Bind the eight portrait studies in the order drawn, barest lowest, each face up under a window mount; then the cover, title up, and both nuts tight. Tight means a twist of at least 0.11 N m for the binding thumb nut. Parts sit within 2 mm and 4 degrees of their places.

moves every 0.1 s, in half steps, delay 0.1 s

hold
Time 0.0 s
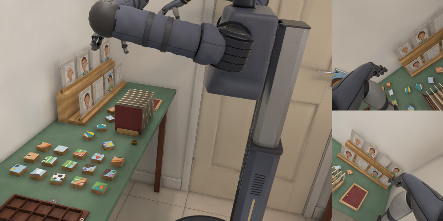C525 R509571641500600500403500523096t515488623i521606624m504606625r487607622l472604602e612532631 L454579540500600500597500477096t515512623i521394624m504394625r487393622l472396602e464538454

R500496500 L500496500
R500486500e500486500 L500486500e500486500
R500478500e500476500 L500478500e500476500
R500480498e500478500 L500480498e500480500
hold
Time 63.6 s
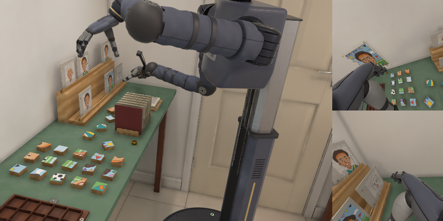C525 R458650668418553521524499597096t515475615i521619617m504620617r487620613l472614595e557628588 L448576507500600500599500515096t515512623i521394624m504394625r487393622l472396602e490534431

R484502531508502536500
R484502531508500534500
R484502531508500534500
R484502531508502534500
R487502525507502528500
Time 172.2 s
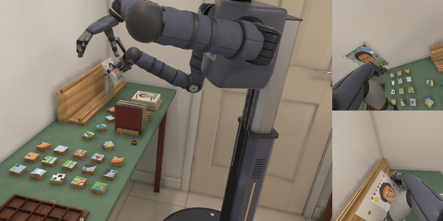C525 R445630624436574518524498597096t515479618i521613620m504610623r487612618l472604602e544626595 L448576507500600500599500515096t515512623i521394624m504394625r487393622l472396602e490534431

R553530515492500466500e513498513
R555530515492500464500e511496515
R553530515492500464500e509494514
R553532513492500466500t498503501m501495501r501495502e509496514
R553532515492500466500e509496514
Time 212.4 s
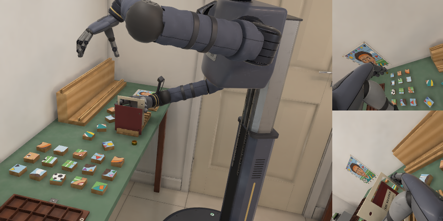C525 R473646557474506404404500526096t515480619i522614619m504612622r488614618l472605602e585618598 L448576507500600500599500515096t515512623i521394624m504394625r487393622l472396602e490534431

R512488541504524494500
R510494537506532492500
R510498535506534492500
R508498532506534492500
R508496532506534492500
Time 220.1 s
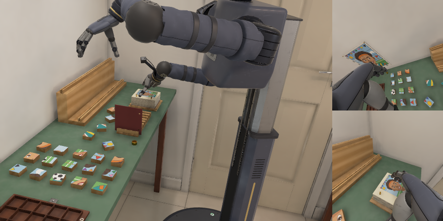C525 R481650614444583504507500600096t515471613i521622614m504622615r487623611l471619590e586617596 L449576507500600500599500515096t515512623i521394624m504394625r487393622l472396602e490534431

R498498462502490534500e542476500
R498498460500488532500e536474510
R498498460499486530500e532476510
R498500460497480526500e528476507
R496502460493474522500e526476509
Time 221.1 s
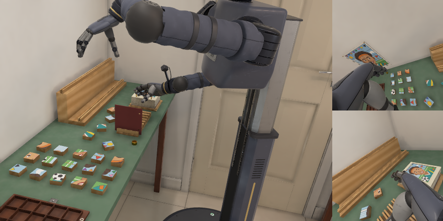C525 R478649591420550467465506593096t515471613i521622614m504622615r487623611l471619590e600606602 L449576507500600500599500515096t515512623i521394624m504394625r487393622l472396602e490534431

R496506464489470512500e504494502
R494506462489468512500e505502484
R494506462489468514500
R494506462489470514500
R494506462489470512500
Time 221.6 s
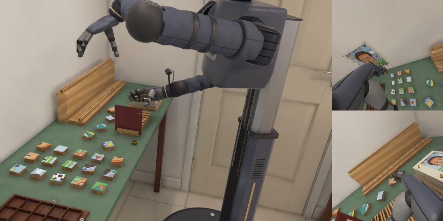C525 R477651580429537440439510578096t515471613i521622614m504622615r487623611l471619590e601606599 L449576507500600500599500515096t515512623i521394624m504394625r487393622l472396602e490534431

R494506462489468512500
R492506464489468514500
R492506464489468514500
R492506462491468512500
R492506462491470512500
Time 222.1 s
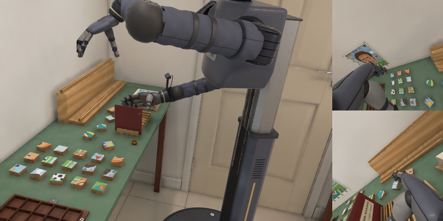C525 R475652568447523418417507555096t515471613i521622614m504622615r487623611l471619590e594611599 L449576507500600500599500515096t515512623i521394624m504394625r487393622l472396602e490534431

R490506463489470512500
R490504463489468512500
R490504463489470512500e456524506
R491504470492474510500e460522500
R493502476494480508500e466514502
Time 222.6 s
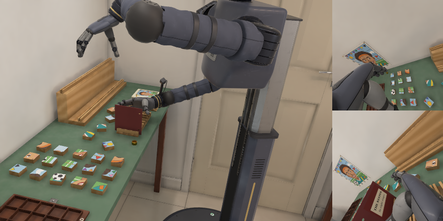C525 R474653558470510405405502530096t515471613i521622614m504622615r487623611l471619590e583618600 L448576507500600500599500515096t515512623i521394624m504394625r487393622l472396602e490534431

R497500486496488506500
hold
hold
hold
R497504484502502498500
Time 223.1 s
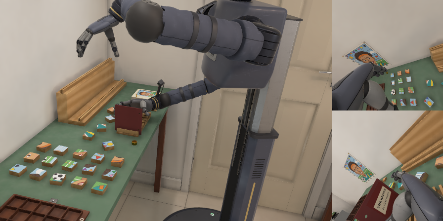C525 R473653556475507403403500525096t515471613i521622614m504622615r487623611l471619590e580619600 L449576507500600500599500515096t515512623i521394624m504394625r487393622l472396602e490534431

R494506468
R492506464
R492504468
R495504472
R497504480
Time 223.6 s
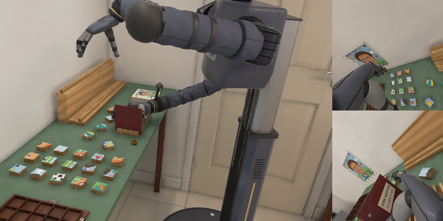C525 R471654548474508404403501526096t515471613i521622614m504622615r487623611l471619590e579621597 L448576507500600500599500515096t515512623i521394624m504394625r487393622l472396602e490534431

R498502490
R498500496
hold
Rt500504502i500495503m500496503r500496503l501497503
Rt500505503i500494504r500495504l501496504
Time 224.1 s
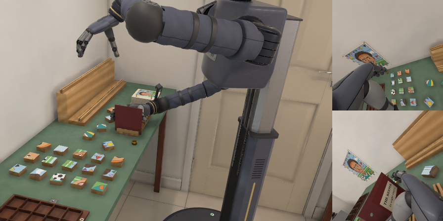C525 R471655546474508404403501526096t515472614i521621614m504622615r487623612l471618591e578621596 L448576507500600500599500515096t515512623i521394624m504394625r487393622l472396602e490534431

Rt500505503m500495504r500495504l500496504
Ri500496503m500495503r500495504l500495504
Rt500497498i500495503m500495503r500494504l500495504
Ri500495503m500495503r500494504l500495504
Ri500499500m500496503r500493503l500495504
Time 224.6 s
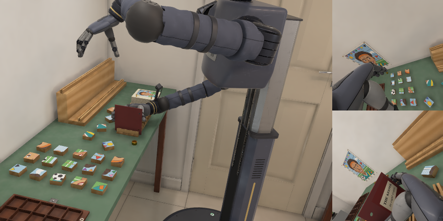C525 R471655546474508404403501526096t515474615i521614620m504614621r487614618l472611598e578621596 L448576507500600500599500515096t515512623i521394624m504394625r487393622l472396602e490534431

Rm500496503r500493503
Rm500495503r500499500l500493505
Ri500502499m500494502
Rm500494501
Rt500503502i500501500m500499500l500502499
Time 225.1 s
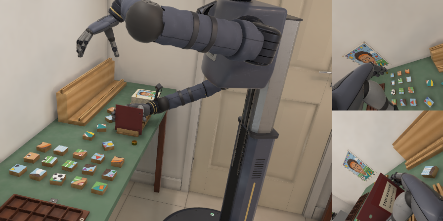C525 R471655546474508404403500526096t515473614i521615618m504608624r487611619l472602603e578621596 L448576507500600500599500515096t515512623i521394624m504394625r487393622l472396602e490534431

Rt500507503i500497501m500499500r500499500
Rt500510504i500495502m500497500
Rt500507503m500495501
Rt499505502i500496502m500491502r501497501l500499501
R500496504498500502500t498504502
R502492508496500502500
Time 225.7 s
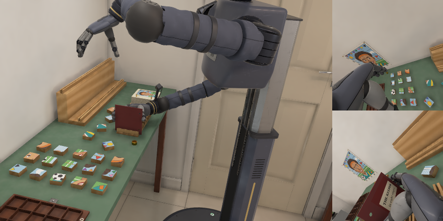C525 R471655546475508404403500525096t516479617i521613619m504610624r487612619l472604602e578621596 L448576507500600500599500515096t515512623i521394624m504394625r487393622l472396602e490534431

R502482506t497504501
R502470504498500500500
R504466508
R505470518500502500500
R508474532502508498500t497503501i500496502m501491502r500497501e525484511
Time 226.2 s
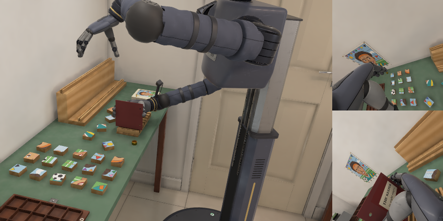C525 R472648549475506403403500525096t516479618i521613620m504610624r487612619l472603603e581618600 L448576507500600500599500515096t515512623i521394624m504394625r487393622l472396602e490534431

R510478543502514496500
R512486545504524494500
R512492541506530494500
R510496537506534492500
R510498535506534492500
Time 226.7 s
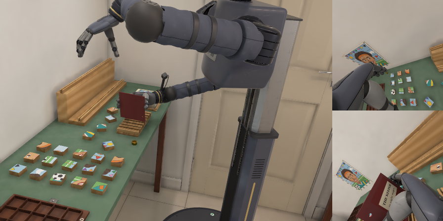C525 R474644560456511411410503544096t515478617i521612620m504609625r487612619l472603603e592613597 L449576507500600500599500515096t515512623i521394624m504394625r487393622l472396602e490534431

R510498537506534492500
R510496537506534492500t498503501r500496502
R508494534506534492500
R508494534506536492500
R508494534506536492500r501495502
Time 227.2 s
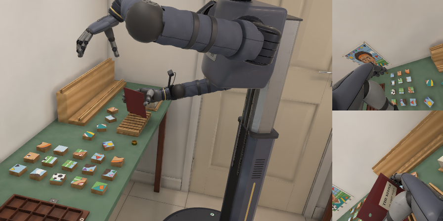C525 R475643571431521430430506571096t515478617i521612620m504609625r487611619l472603603e602610585 L449576507500600500599500515096t515512623i521394624m504394625r487393622l472396602e490534431

R508492534506534492500
R508490534506534492500
R508490534506534492500t499504501r500494502e509496446
R506490534506534492500e504498456
R506490534506534492500e500500464
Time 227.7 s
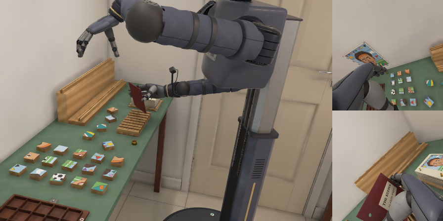C525 R477641581415530457457505590096t516478617i521612620m504609625r487611620l472603603e606608571 L449576507500600500599500515096t515512623i521394624m504394625r487393622l472396602e490534431

R506490532506534492500e495502470
R506490532508534492500e493506480
R504488534508534490500e488510495
R504490538507532486500e485514513
R504490540503526482500e482516535
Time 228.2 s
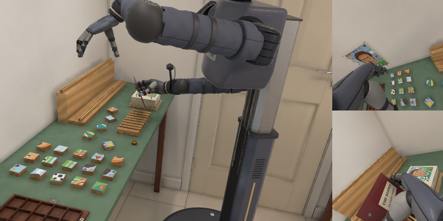C525 R479639592409540489488501599096t517478617i521612620m504609625r487610620l472603603e603610568 L449575507500600500599500515096t515512623i521394624m504394625r487393622l472396602e490534431

R504492542501520476500t496504501m500491502r501494502e478518551
R502494540500514468500e471520553
R502496540500510466500e466522546
R502500538498508464500e462524540
R502502538498508464500e454524538
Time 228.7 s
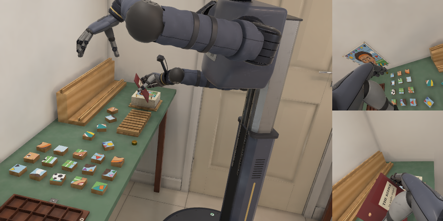C525 R480638604422562503504500600096t516478617i521612620m504609625r487610620l472603603e596616581 L449576507500600500599500515096t515512623i521394624m504394625r487393622l472396602e490534431

R500502538498506464500
R500506540496506464500
R500510540496508464500
R500512540498508464500
R500514540498506466500e440516533
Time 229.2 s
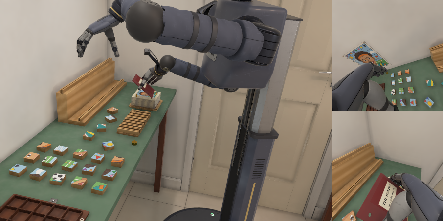C525 R481641615448585504511502599096t516478617i521612620m504609625r487610620l472603603e580622589 L449576507500600500599500515096t515512623i521394624m504394625r487393622l472396602e490534431

R500518538498506466500e440512535
R502520540498508464500e438510531
R500522540498508464500e441508529
R500524540498506464500e443504529
R500526538496506466500e445502529
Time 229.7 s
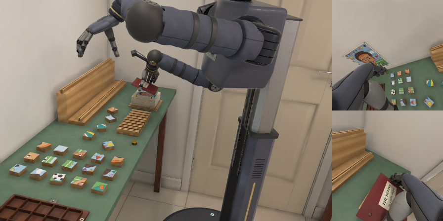C525 R482647626479598505517499598096t516478617i521612620m504609625r487610620l472603603e565624598 L448576507500600500599500515096t515512623i521394624m504394625r487393622l472396602e490534431

R500528536498506468500e451498526
R500528532497506472500e459496522
R501526522499504482500
R499524512500502490500
R500514502
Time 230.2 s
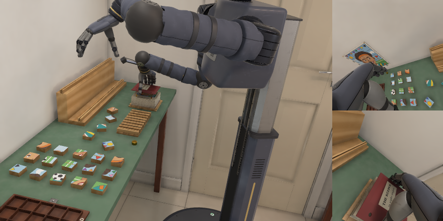C525 R484655634503600502522497598096t516478617i521612620m504609625r487610620l472603603e556624602 L448576507500600500599500515096t515512623i521394624m504394625r487393622l472396602e490534431

hold
hold
hold
R502506502
R504512502498500502500
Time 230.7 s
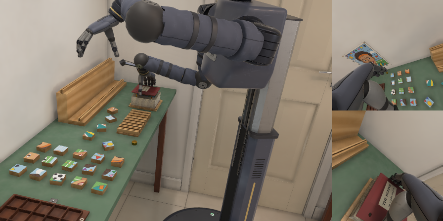C525 R484656634504600503522496598096t516478617i521612620m504609625r487610620l472603603e556624602 L448576507500600500599500515096t515512623i521394624m504394625r487393622l472396602e490534431

R504512500
R502510500
R500508500
R500506500
hold
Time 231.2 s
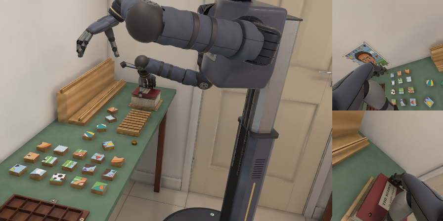C525 R484659634503600502522498598096t516478617i521612620m504609625r487610620l472603603e557624601 L448576507500600500599500515096t515512623i521394624m504394625r487393622l472396602e490534431

hold
R500500500t496504501i501496501m501491501
Rt501510504i500495502m500494500r500498501l500498501
hold
hold
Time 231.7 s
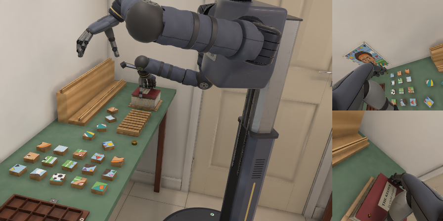C525 R484659634503600502522497598096t516481619i521611621m504607625r488610621l472602604e557624601 L449576507500600500599500515096t515512623i521394624m504394625r487393622l472396602e490534431

Rt498506501i500496501m500496500r500497500l500501499
Rt499499499i500499500m500501500r500500499
Rt499496498i500501499m500503499r500502499l500502499
Rt498495498i500503499m500505499r500504499l500503498
Rt500493496i500507496m500509495r500507496l500507495
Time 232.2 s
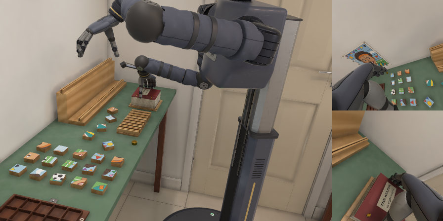C525 R484659634503600502522497598096t515479618i521612620m504609624r487612620l472604602e557624601 L449576507500600500599500515096t515512623i521394624m504394625r487393622l472396602e490534431

Rt500493496i500508495m500509494r500507495l500512491
Rt500496497m500510493r500507495l500511492
Rm500506496r500506496l500507494
Rr500503497
Rl500501499
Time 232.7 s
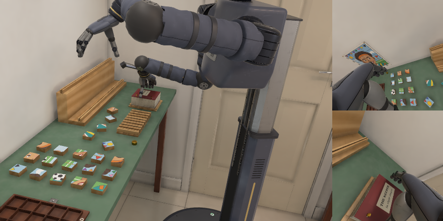C525 R484659634503600502522497598096t515473615i521620615m504621616r487621613l472615594e557624601 L448576507500600500599500515096t515512623i521394624m504394625r487393622l472396602e490534431

hold
hold
R500482492500498500500
R501468480500496500500
R498470456500490502500
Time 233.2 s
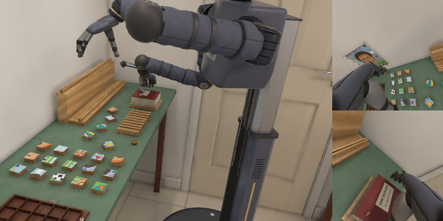C525 R484656632503600502520497598096t515473615i521620615m504621616r487621612l472617593e557624601 L448576507500600500599500515096t515512623i521394624m504394625r487393622l472396602e490534431

R497480432500486500500
R498490414500484500500
R497498404498482500500e507516446
R499502400498482500500e509514444
R497504400498482502500e506510458
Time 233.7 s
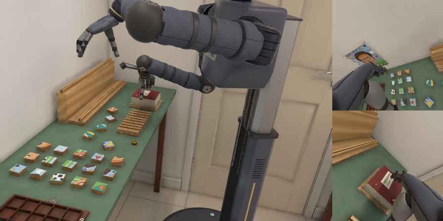C525 R483653609502600502505498600096t515473614i521620615m504621616r487621612l472617593e559627591 L448576507500600500599500515096t515512623i521394624m504394625r487393622l472396602e490534431

R497506402498480502500e506508468
R499508402498480500500e502506468
R499508400498482500500e500504466
R499510400498482500500
R499510400500480500500
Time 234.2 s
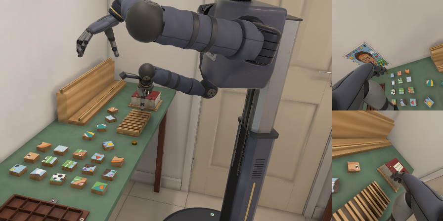C525 R483656582501600502487499599096t515473614i521620615m504621616r487621612l472617593e559629581 L448576507500600500599500515096t515512623i521394624m504394625r487393622l472396602e490534431

R499512400500480502500
R499514402498482502500e494504464
R499514402498482500500
R499516402498480500500
R497516402498480500500e488500463
